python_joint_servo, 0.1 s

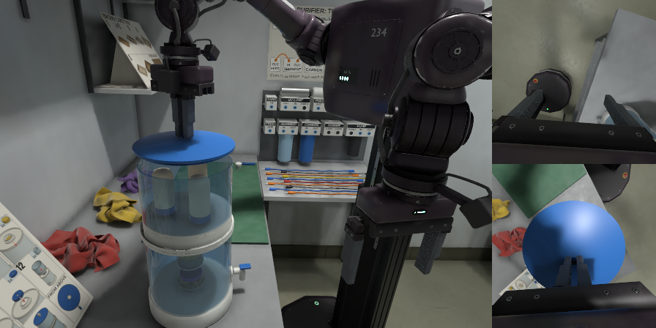R joints 121 8 -121 75 -73 36 121, 556 -50 1178, 0 0 -100, -54 84 0, 9. L joints 124 66 -135 123 -72 4 -147, 383 301 1045, 0 -1 -100, 94 -33 0, 110. Torso joints 855. Base. Camera 726 469 1322, -48 -80 -36, -86 50 3
right.servo_j([2.118, 0.142, -2.106, 1.307, -1.282, 0.635, 2.118])
right.gripper.move(0.009)
left.servo_j([2.170, 1.158, -2.362, 2.151, -1.251, 0.068, -2.570])
left.gripper.move(0.110)
torso.move(0.855)
base.move(0.000, 0.000, 0.000)

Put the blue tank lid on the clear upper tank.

right.servo_j([2.088, 0.137, -2.102, 1.307, -1.263, 0.606, 2.135])
right.gripper.move(0.000)
left.servo_j([2.170, 1.157, -2.361, 2.153, -1.251, 0.068, -2.567])
